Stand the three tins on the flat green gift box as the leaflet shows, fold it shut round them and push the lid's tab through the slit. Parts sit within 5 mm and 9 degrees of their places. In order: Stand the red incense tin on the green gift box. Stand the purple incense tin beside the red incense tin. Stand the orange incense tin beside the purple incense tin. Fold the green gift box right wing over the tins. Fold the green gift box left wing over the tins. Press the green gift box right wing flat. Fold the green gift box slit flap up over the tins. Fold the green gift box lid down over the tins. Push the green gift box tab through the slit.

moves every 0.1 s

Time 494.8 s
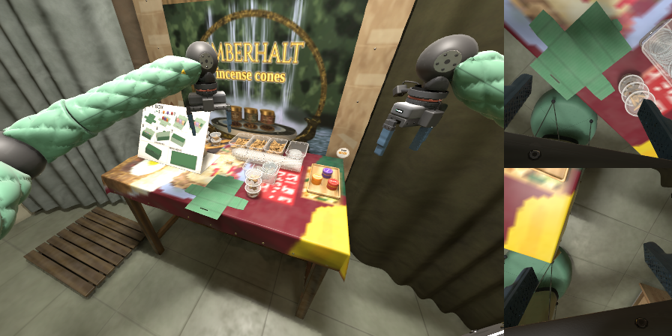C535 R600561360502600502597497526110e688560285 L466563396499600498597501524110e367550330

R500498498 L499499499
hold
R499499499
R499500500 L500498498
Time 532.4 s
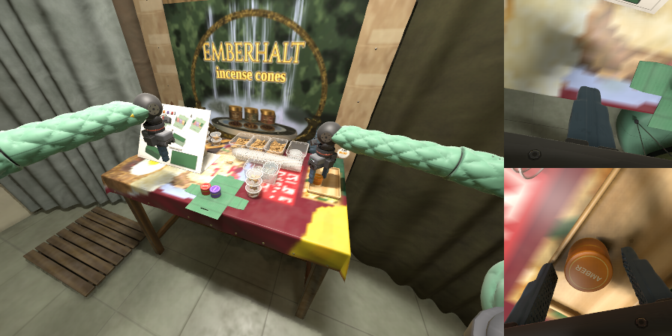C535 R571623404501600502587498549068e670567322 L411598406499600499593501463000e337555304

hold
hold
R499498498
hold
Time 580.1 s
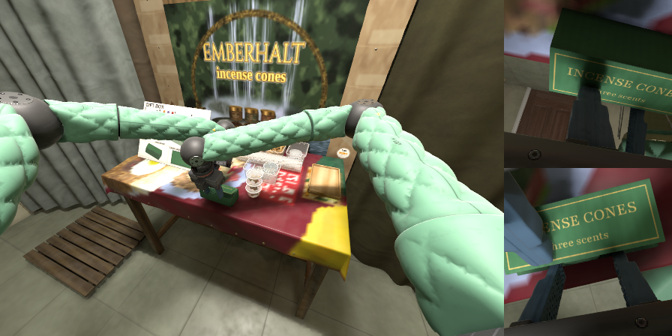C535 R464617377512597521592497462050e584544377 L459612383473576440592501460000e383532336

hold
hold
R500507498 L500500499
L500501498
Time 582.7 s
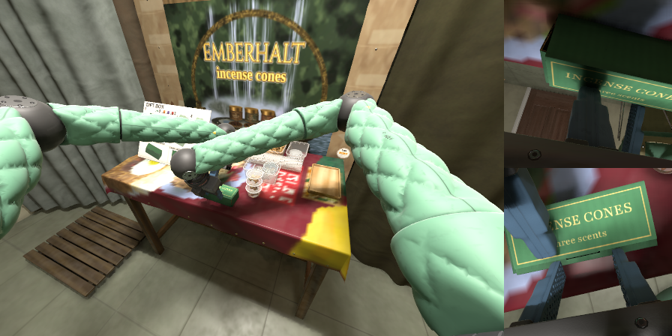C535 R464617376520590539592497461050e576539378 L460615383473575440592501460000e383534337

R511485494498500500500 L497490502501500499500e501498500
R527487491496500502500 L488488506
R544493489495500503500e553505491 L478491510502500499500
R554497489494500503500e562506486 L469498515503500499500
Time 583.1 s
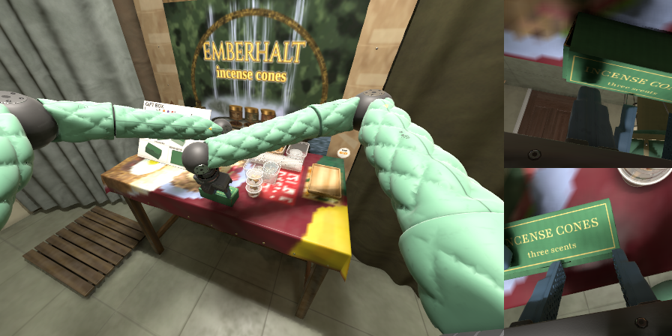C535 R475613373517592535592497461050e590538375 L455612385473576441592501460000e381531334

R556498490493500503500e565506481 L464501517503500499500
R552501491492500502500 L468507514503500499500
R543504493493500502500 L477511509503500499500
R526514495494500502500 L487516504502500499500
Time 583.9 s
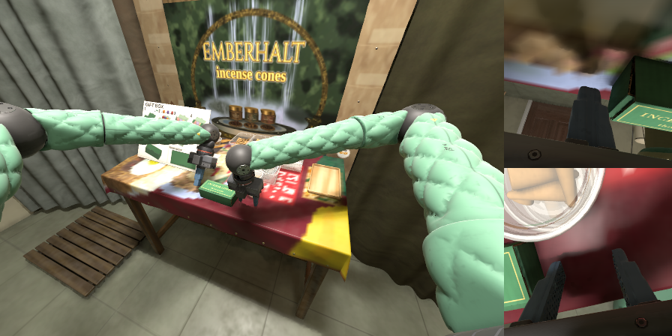C535 R496620370512597521593497462050e615545367 L444620390475580445592501460000e375535332

R486499504 L512499493
R491498503 L508498494
R495499502 L505498496
R497499500
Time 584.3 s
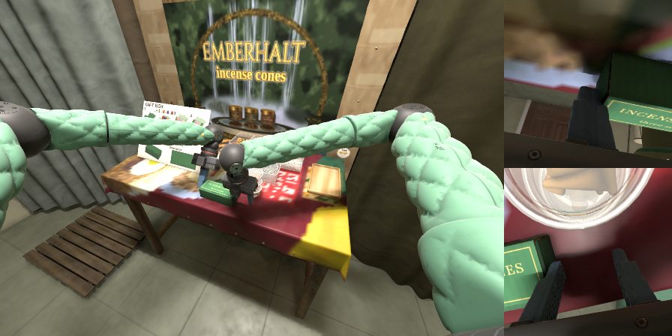C535 R492621372512597521592497462050e612545369 L448620389475580445592501460000e376535333

hold
R499498499
hold
hold
hold
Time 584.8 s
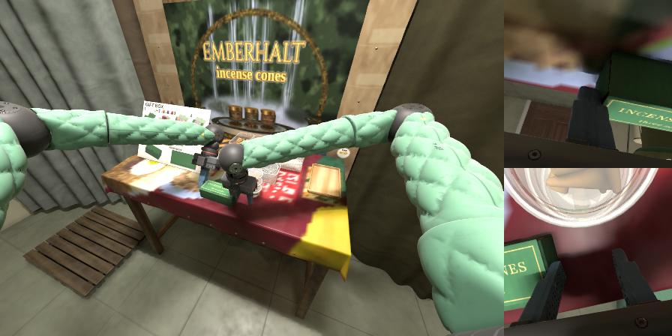C535 R491620372512597521592497462050e611545369 L448620389475580445592501460000e376535333

R505494496 L493495502
R512488493 L486488505
R515478493e515489492 L483478505e497493497
R514469493500500500520 L485469504500500500540e498487496
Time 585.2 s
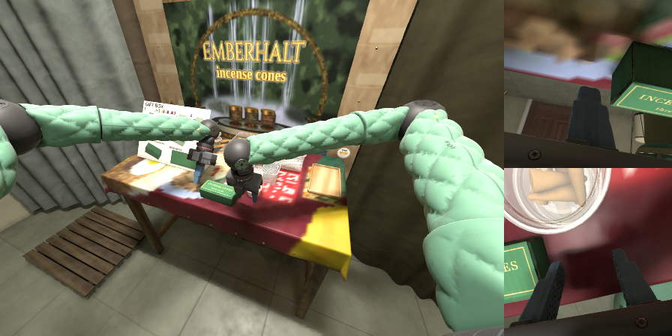C535 R496614370511597521593497462050e616543366 L443614390475580445592501460000e374533331

R511464493 L487464504500500500540
R510465493 L488466504500500500540
R507472496 L491472503500500500540
R504480498 L494479502500500500538
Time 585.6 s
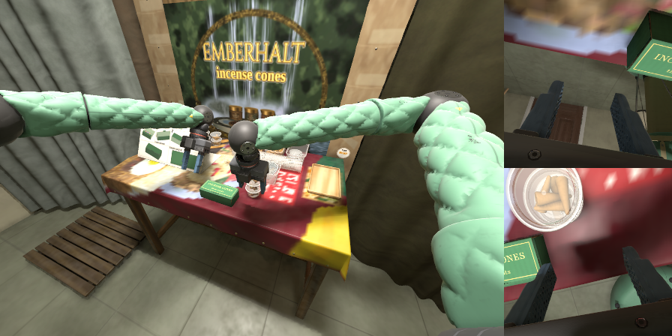C535 R500602368511597521593497462070e621536363 L439601393475580445592501460060e372527329

R502489498 L497489500
hold
R500499499
L500498499
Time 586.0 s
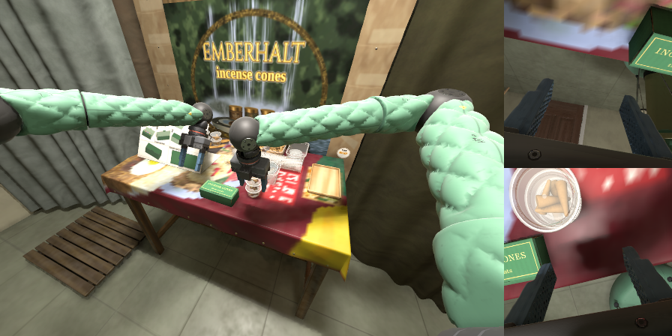C535 R501600368511597521592497462070e622535362 L438600393475580445592501460070e371526328

hold
hold
hold
R498499498
L499498499
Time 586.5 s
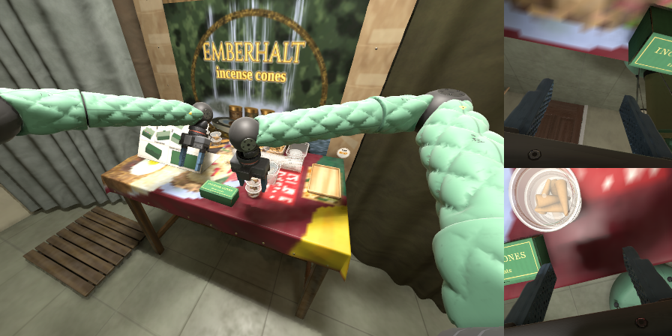C535 R500600368512597521592497462070e622535362 L439599393475580445592501460070e372526328

hold
hold
hold
hold
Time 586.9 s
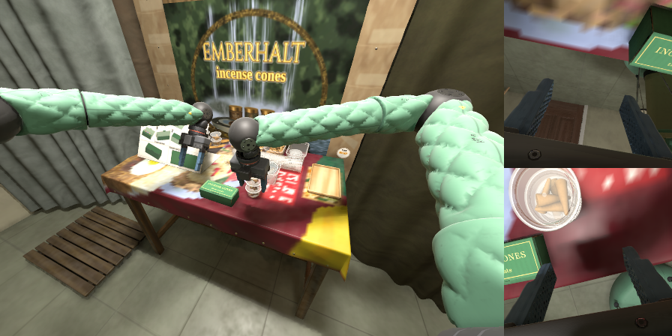C535 R500600368512597521592497462070e622535362 L438599393475580445592501460070e372525328

hold
hold
hold
hold
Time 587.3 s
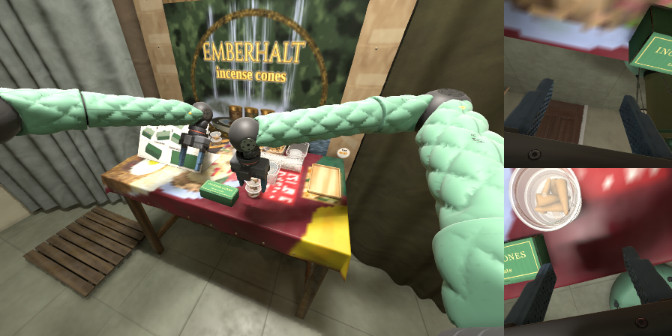C535 R500600368512597521592497462070e622535362 L438599393475580445592501460070e372525328

done
